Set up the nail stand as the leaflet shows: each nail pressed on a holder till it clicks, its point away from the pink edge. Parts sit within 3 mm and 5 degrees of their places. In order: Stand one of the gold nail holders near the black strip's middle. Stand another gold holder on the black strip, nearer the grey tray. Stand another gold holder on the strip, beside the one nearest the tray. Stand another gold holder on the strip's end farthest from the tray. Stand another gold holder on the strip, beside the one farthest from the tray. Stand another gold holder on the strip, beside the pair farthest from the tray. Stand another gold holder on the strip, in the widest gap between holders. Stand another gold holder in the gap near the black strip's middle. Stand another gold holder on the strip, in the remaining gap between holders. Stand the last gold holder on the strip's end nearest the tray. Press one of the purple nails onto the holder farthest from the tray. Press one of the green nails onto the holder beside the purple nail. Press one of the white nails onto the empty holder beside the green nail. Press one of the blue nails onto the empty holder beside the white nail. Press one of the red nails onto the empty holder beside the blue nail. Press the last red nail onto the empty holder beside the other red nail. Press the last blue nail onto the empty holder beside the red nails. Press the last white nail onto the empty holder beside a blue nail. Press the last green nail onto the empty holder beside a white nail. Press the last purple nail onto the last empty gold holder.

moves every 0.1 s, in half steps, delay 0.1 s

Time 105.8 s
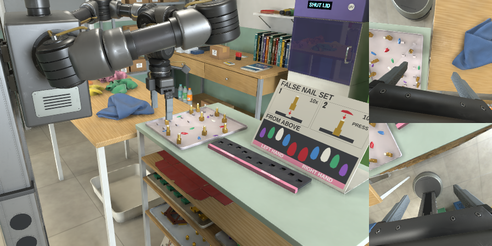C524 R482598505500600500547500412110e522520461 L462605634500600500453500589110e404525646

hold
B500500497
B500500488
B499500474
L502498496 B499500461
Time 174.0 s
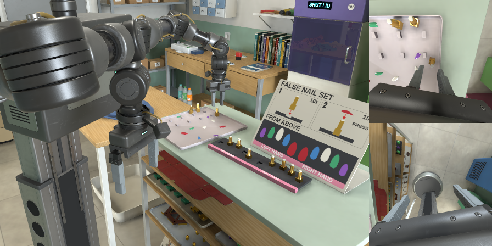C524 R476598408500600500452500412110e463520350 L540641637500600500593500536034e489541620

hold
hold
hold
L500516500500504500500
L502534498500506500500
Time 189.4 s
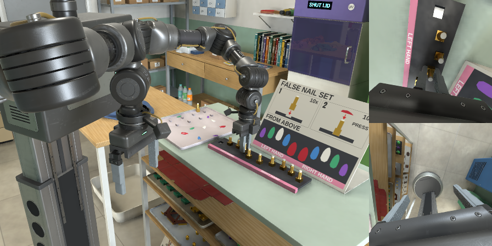C524 R477598408500600500452500412110e463520350 L559652538500600500576500565017e536551585

hold
hold
L498502500500500500514
L498502500500500500511
hold
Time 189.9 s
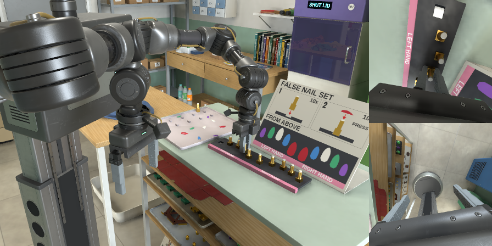C524 R476598408500600500452500412110e463520350 L559652538500600500576500565020e536552585

L500500500
L500490500
L500476502
L491454511500502500500
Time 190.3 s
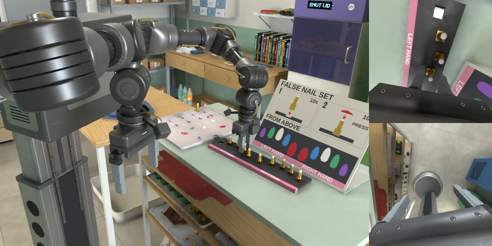C524 R477598408500600500452500412110e463520350 L559651538500600500576500565028e536552585

L477430530500504500500
L462434561500506500506
L446464592500508500500
L438492613500510502500
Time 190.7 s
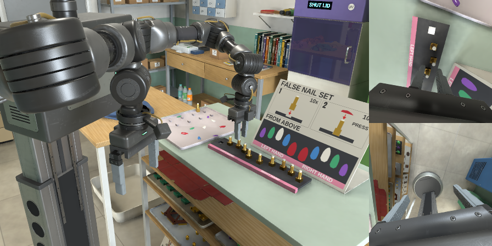C524 R477598408500600500452500412110e463520350 L554639546500600500578500562028e530547593

L443500621500510502500
L449500626500510500500
L453500626500510500500
Re500500500 L455500626500510500500e393490555
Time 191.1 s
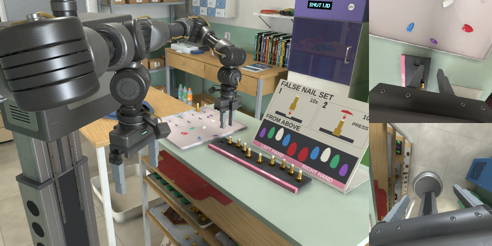C524 R477598408500600500452500412110e463520350 L543639571500600500583500556034e510544610

L457498627500510500500e396494545
L457500625500510500500e405494534
L456500629502510500500e413488526
L456502629502510500500e424484521
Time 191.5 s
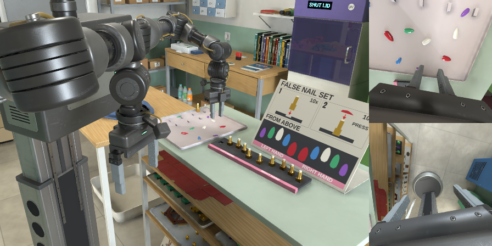C524 R476598408500600500452500412110e463520350 L535639597500600499587501550034e489542620

L457502625502510500500e436484514
L455500626500510500500e445488509
L455500626500510500500
L455500624500510500500
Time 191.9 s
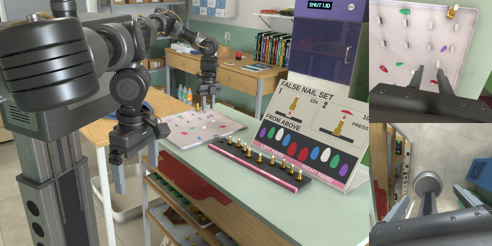C524 R476598408500600500452500412110e463520350 L526639623499600499590501544034e475539623

L459502621502512498500
L467504603502510498500
L472508586502508500500
L479510560502508500500
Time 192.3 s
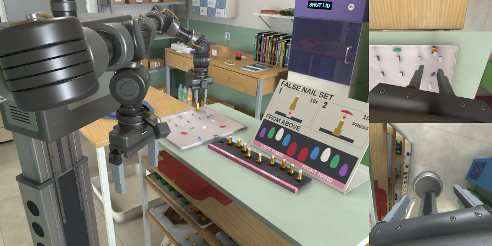C524 R476598408500600500452500412110e463520350 L518640646500600499593500537034e471537624

L489512537
L494508520502504500500
hold
L498500500500500500500
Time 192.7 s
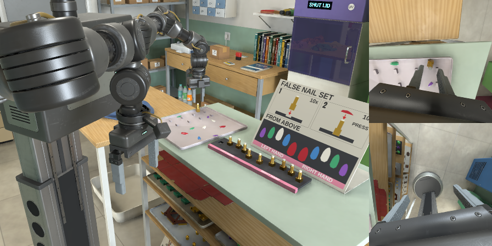C524 R476598408500600500452500412110e463520350 L516642653500600500594500534034e474537623

hold
L500500500
hold
L500502500
L500516500500502500500
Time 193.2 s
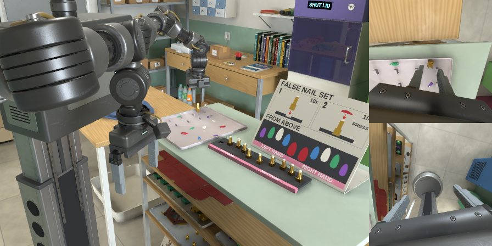C524 R476598408500600500452500412110e463520350 L516642653500600500594500534034e474538623

L500532500500504500500
L500544500e512532499
L502544500e512532497
L502534500e510524497
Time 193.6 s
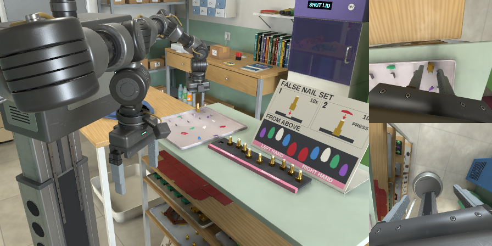C524 R476598408500600500452500412110e463520350 L516649653500600500595500532034e476541623

L500520500e508510497
L498510500
hold
hold
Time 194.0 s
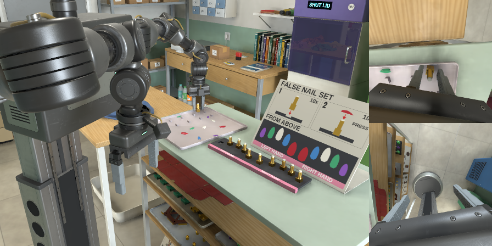C524 R476598408500600500452500412110e463520350 L516653653500600500595500532034e478544623

L498498500500500500475
hold
L500500500
hold
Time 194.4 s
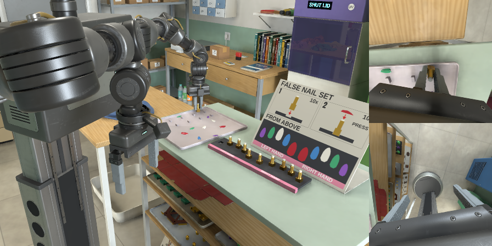C524 R476598408500600500452500412110e463520350 L516653653500600500595500532017e478544623

hold
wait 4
L500500498
hold
hold
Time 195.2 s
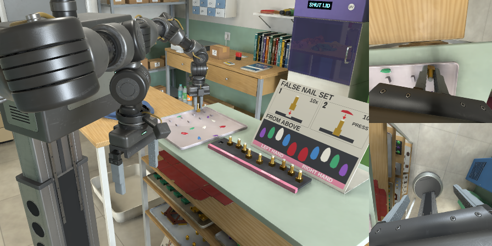C524 R476598408500600500452500412110e463520350 L516653653500600500595500532017e478544623

hold
L498484498
L501464492
L507442466500496500500
L514432433500494500500
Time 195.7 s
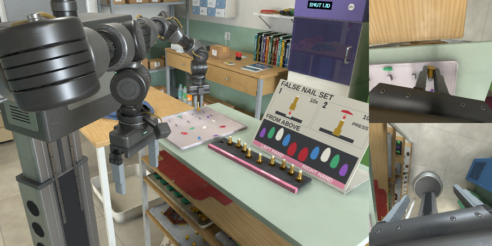C524 R477598408500600500452500412110e463520350 L516650653500600500595500532017e476542623

L523438400500490500500
L529456378500488500500
L534478370498488500500
L536492367498488500500e516514499
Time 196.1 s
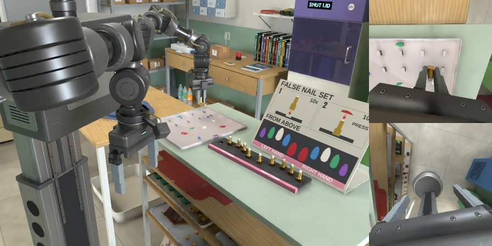C524 R476598408500600500452500412110e463520350 L520638635500600501592499538017e469536624

L534498368498486502500
L534498366498486502500
L530498366498486500500
L530498362500488500500
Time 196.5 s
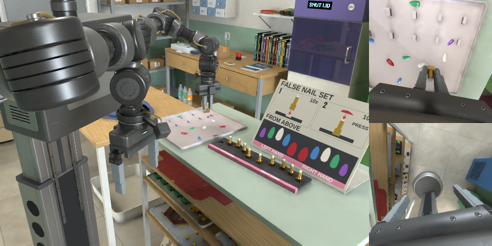C524 R476598408500600500452500412110e463520350 L527637609500600500588500547017e476538623

L530502364500488500500
L532506364498486502500
L532514370498486500500
L528522384500486500500
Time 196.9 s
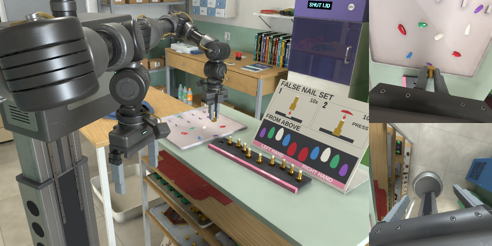C524 R476598408500600500452500412110e463520350 L533637581500600500584500555017e494541618

L520532407500488500500
L514536431498488500500
L510534461498492500500
L503526484498494500500
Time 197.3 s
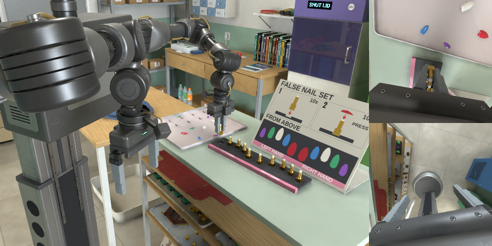C524 R477598408500600500452500412110e463520350 L537643561500600500578500562017e512545608

L500516498
hold
hold
hold
